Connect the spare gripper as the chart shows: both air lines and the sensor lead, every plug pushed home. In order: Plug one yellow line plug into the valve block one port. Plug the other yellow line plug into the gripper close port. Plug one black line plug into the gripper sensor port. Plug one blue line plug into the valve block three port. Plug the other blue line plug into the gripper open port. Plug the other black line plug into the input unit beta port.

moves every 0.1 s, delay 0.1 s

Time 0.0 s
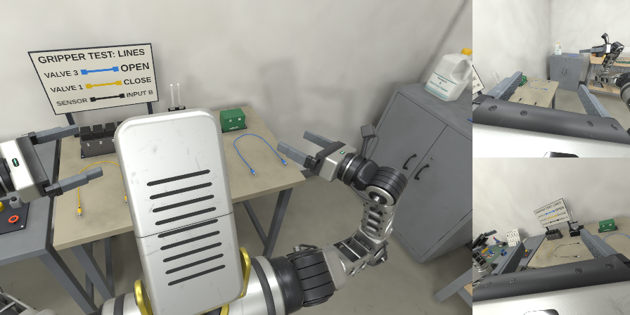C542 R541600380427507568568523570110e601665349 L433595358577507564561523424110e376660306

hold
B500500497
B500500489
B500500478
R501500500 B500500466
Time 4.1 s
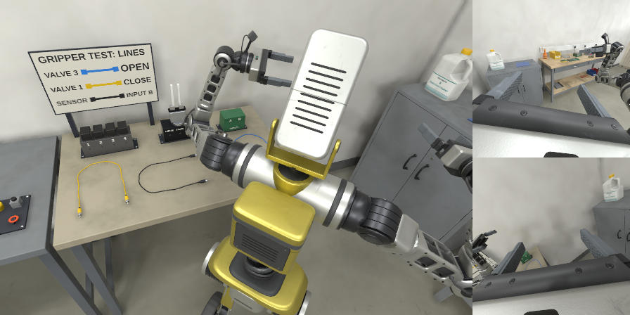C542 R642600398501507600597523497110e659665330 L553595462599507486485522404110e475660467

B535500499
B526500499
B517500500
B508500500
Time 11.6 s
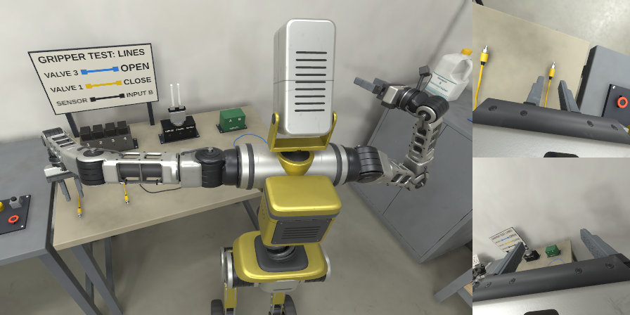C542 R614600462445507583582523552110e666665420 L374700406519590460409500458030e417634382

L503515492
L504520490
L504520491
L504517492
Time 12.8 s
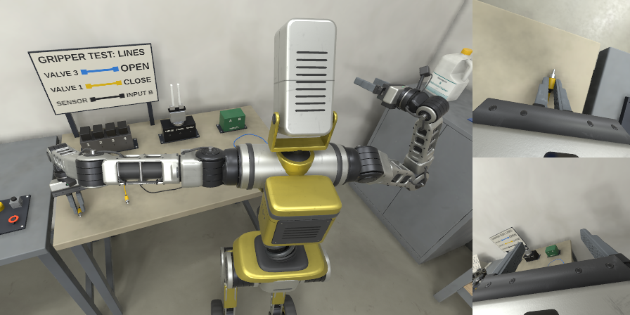C542 R614600462445507583582523552110e666665420 L377711400518590460409500458011e418634379

hold
hold
L500498501
L499492503
L499481507500501500500
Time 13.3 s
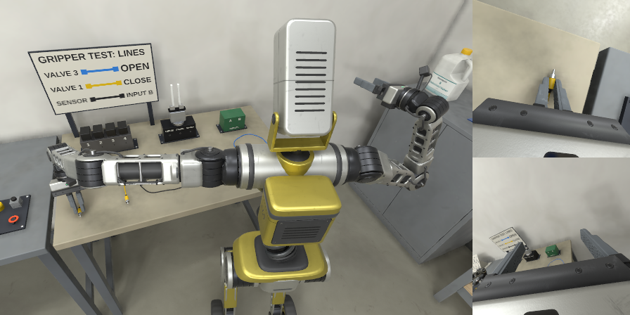C542 R614600462445507583582523552110e666665420 L377711400518590460409500458011e418634379

L498474510500503500500
L497476513500509499500
L497482514500516499500
L496489516500525499500
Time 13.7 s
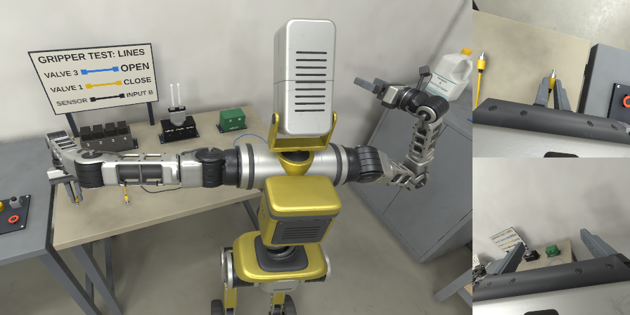C542 R614600462445507583582523552110e666665420 L376701405515590459405501467011e418633379

L495495516500531498500
L495498517500534498500
L495499517500536499500
L494499517500536499500
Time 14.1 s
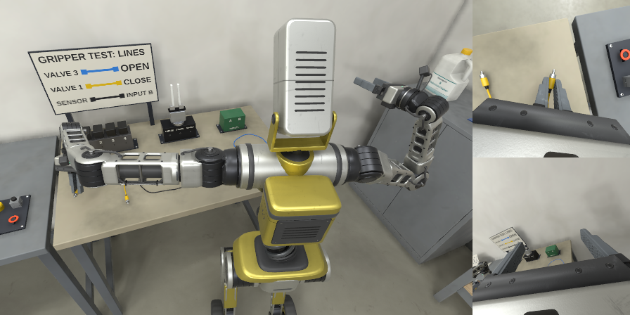C542 R614600463445507583582523552110e666665420 L374698413497590456401503515011e418633380

L494499517499536498500
L495500519499536498500
L495500519499536498500
Re500501500 L495499519499536499500e501502494
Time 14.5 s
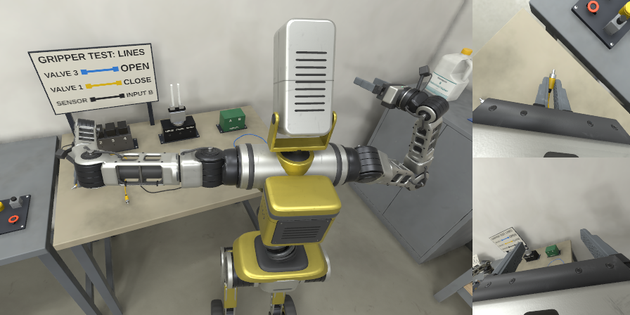C542 R614600463445507583582523552110e666665420 L371698420478590461420506559011e418633379

L495499520499536499500e501503493
L496499520499536499500
L496499519498536499500
L497499520498536500500
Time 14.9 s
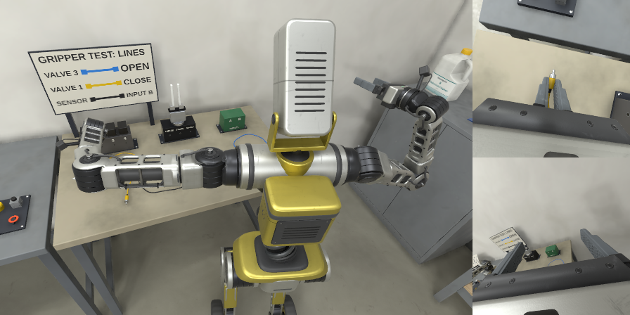C542 R614600463445507583582523552110e666665420 L369698428462590477463509593011e418633376

L497499521498536500500
L498499521498536500500
L498499521498536500500
L498499521499536501500
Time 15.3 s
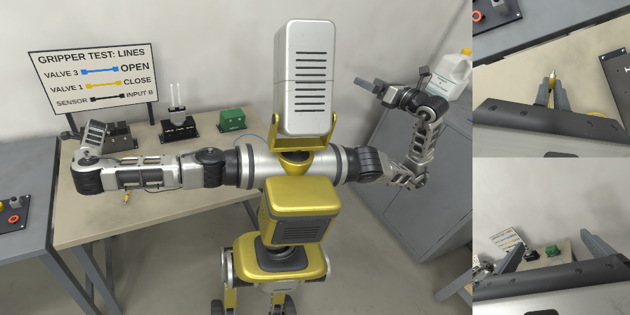C542 R614600462445507583582523552110e666665420 L368697439455589500524513596011e418632373

L499499521499536501500
L499499520498536501500
L499499520498535501500e500503499
L499500520499533502500
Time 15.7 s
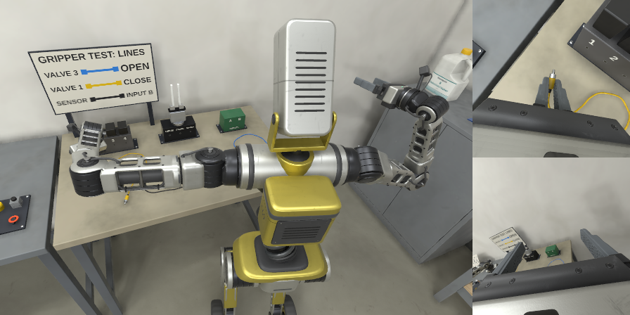C542 R614600462445507583582523552110e666665420 L368697447458589519566515574011e419632372

L500502520500529502500
L498506518500520501500
L496510515499512501500
L497510511
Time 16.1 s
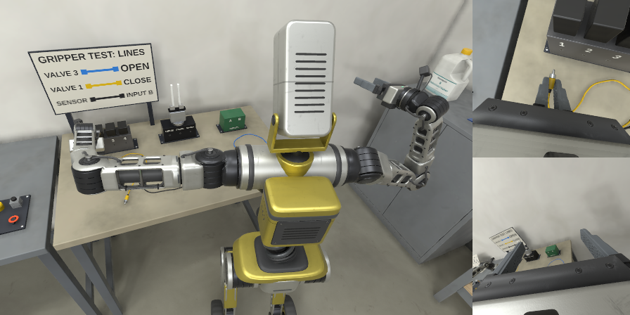C542 R614600462445507583582523552110e666665419 L367699456468588535591517539011e418633375

L498508507500501500500
L499504504
L499501501
hold
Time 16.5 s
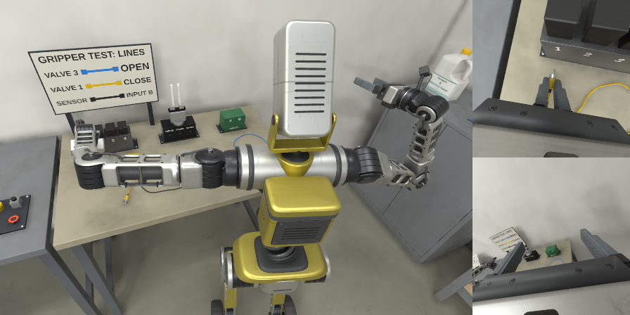C542 R614600462445507583582523552110e666665419 L366702459469588535592518536011e418634379

hold
L499500503
L498500506
L496500510500501500500
L495500513
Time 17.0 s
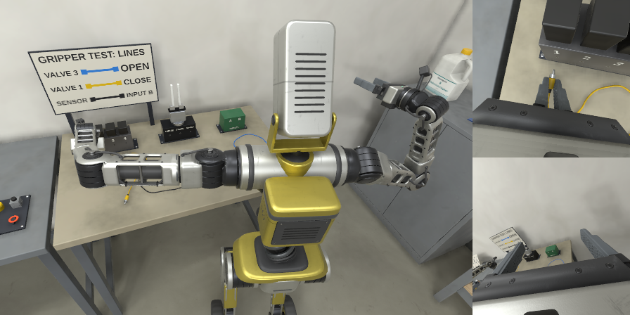C542 R614600462445507583582523552110e666665419 L365702461469588535592518536011e418634380

L495500514
L495500511e500500515
L496500509e500499511
L497500508e499500510
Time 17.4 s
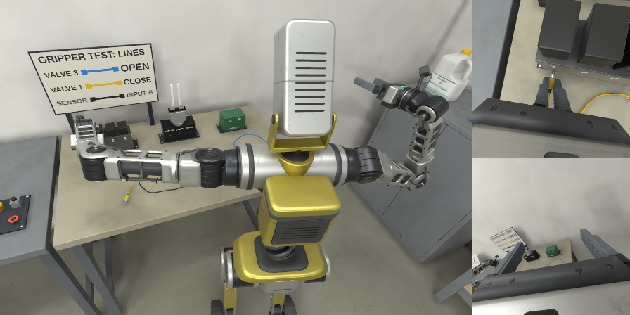C542 R614600462445507583582523552110e666665419 L363701466470588535592518535011e417635387

L497500508e499500508
L496500509
L496500510
L496500510
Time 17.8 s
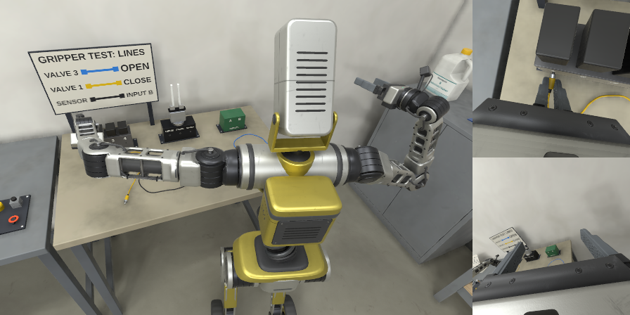C542 R614600462445507583582523553110e666665420 L363702467470589534592517535011e418635390

hold
hold
L498500505
L499500503
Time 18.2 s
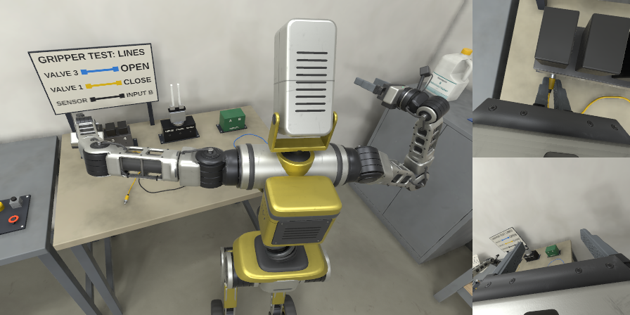C542 R614600462445507583582523553110e666665420 L362702468470589534592518535011e418635392

L499499502
L500499500
L501499499
hold
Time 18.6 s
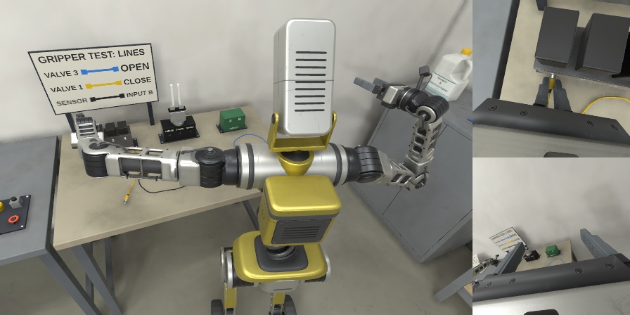C542 R614600463445507583582523552110e666665420 L362702468470589535592518535011e417635391

hold
L500499500
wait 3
L500499499500500500519
hold
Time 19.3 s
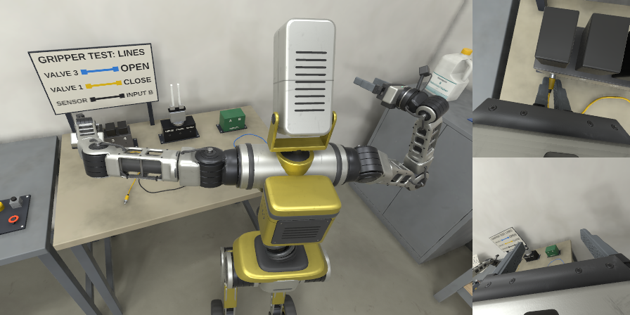C542 R614600463445507583582523552110e666665420 L362702468469588535592518535011e417635390

hold
hold
hold
L501496498
L502490495
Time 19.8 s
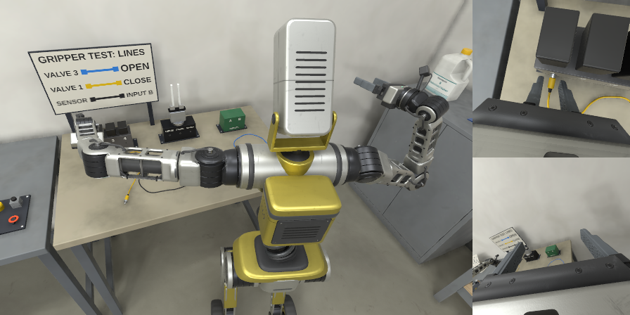C542 R614600462445507583582523552110e666665420 L362702468469588535592518535030e417635390

L504481492500498500500
L507474489500496500500
L514472486500489499500
L521474484500479498500
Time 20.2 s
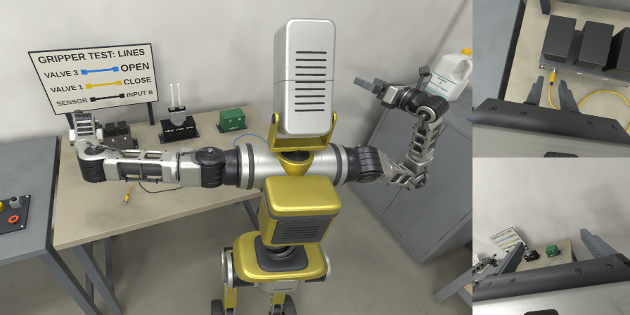C542 R614600463445507583582523552110e666665420 L364694465468588535591518538030e417634384

L526475483501471499500
L529477481501466499500
L531477480501464499500
L532478481502464499500
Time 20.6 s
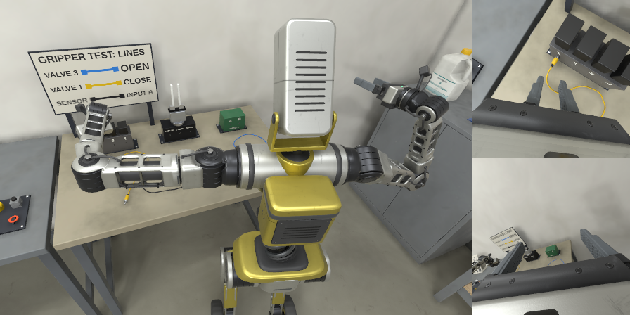C542 R614600463445507583582523552110e666665420 L374684458460588524573516566030e418633376

L532478481502464499500
L533478480501464498500
L533481481501464498500
L531485482501465499500
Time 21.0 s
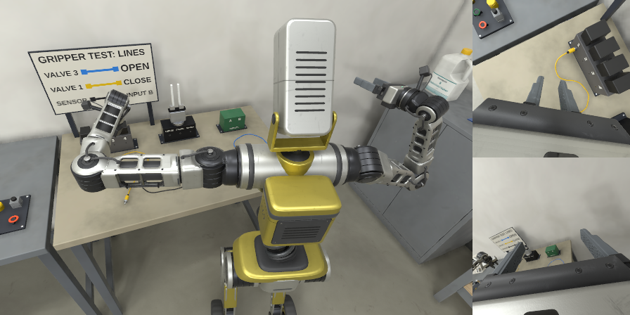C542 R614600462445507583582523552110e666665420 L387673449454589503529512595030e418632377

L522491487501474500500
L511497494500486500500
L505500497499493499500
L504500497500495499500
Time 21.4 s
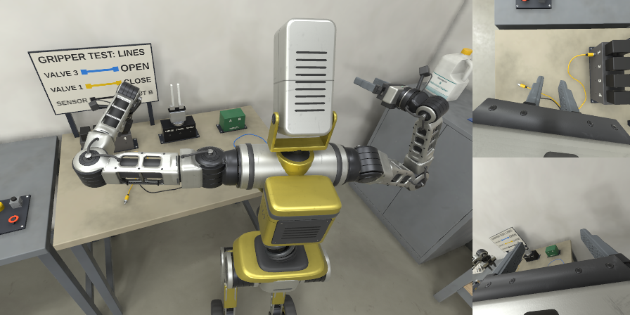C542 R614600462445507583582523552110e666665420 L398668442457589485486509599030e418632380

L504500497500495500500
L504500497500494500500
L503500498500494500500
L503500498500494500500
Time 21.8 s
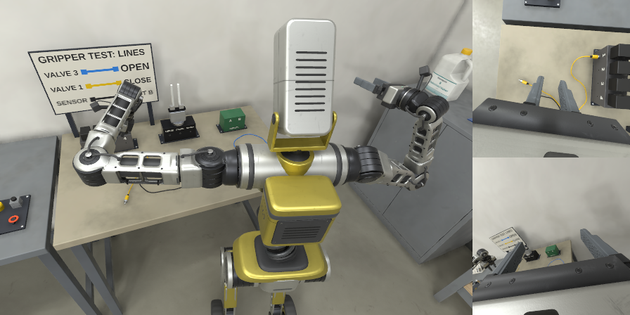C542 R614600462445507583582523552110e666665420 L400668441458589481477510597030e418632381

L504500497500495500500
L504500497501495500500e501498500
L504500497501494500500e501498500
Re499499500 L504500497500494500500e500492500
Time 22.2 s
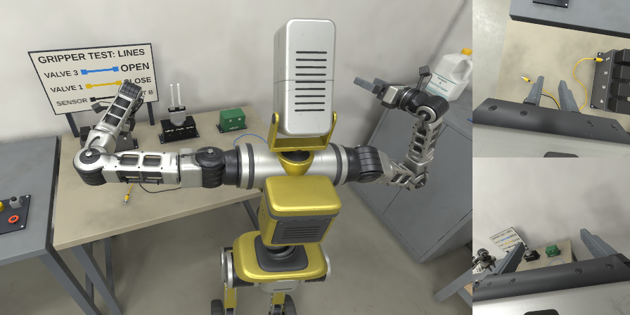C542 R614600463445507583582523552110e666665420 L402668440460589478469509595030e417632381

L504500497500494500500e501492500
L507502495500489500500e501494501
Re501500500 L509504493501483501500e501487502
L510506492501480501500e501488500
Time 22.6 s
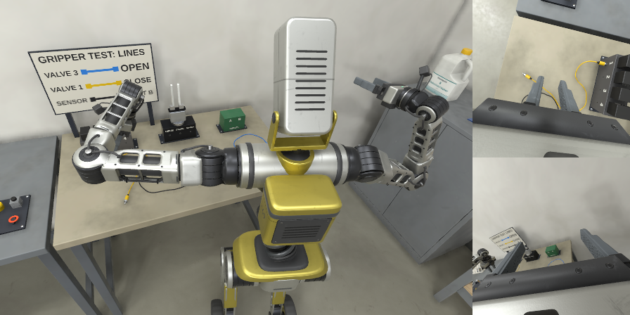C542 R614600462445507583582523553110e665665420 L403668438463589475459509591030e418630381

L512506491501477501500e501487502
L514512489501470501500e501484501
L513520486501465502500e502481501
L509527486501464502500e503480502
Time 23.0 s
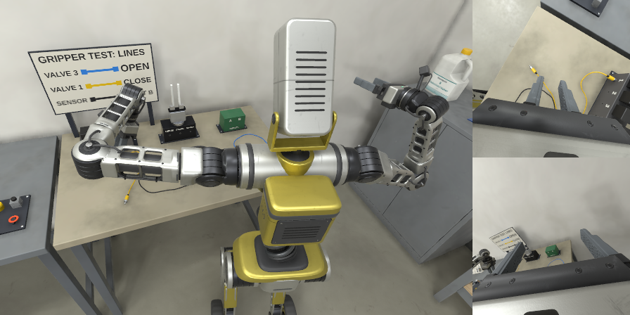C542 R614600462445507583582523552110e666665420 L408671434471589465432507573030e418625382

L506531487501466502500e503483503
L504526490501473502500e502488503
L503518494501481502500e501493503
L502515495501485501500e501494503
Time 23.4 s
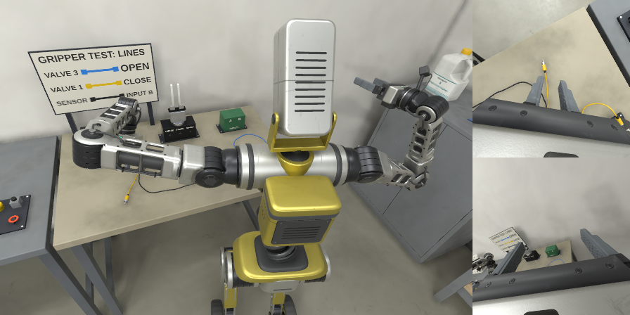C542 R614600463445507583582523552110e666665420 L411683429488589456405503533030e419618383

L502515494500486500500e504483508
L502515494500486501500e513458522
L503521493500486501500e518452535
L503525492500487501500e517467537
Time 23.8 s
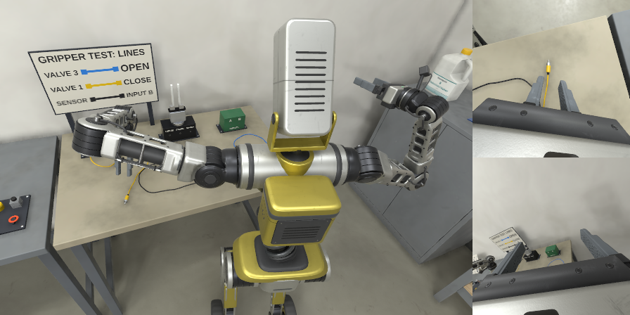C542 R614600462445507583582523552110e666665420 L412690426496589454401501510030e422608388

L501522492501492501500e511485525
L500515494e504496510
L500507496
hold
